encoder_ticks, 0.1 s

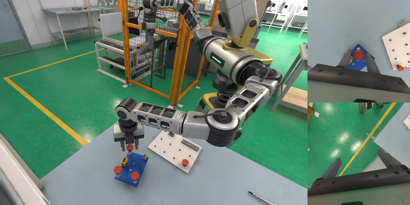R joints -19 125 36 105 -55 92 -147, 377 -317 359, 0 0 -100, 0 100 0, 110. L joints 81 33 -89 69 -95 84 -54, 549 216 102, -1 0 -100, -100 1 1, 42. Torso joints 476. Base. Camera 565 616 647, -20 -76 -61, -98 21 6
1828,3475,2455,3242,1423,3094,371,110,2974,2426,1037,2834,966,3007,1429,42,476,0,0,2048

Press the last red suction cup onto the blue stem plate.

1828,3474,2455,3242,1423,3094,371,110,2985,2429,1041,2841,970,3019,1432,42,477,0,0,2048
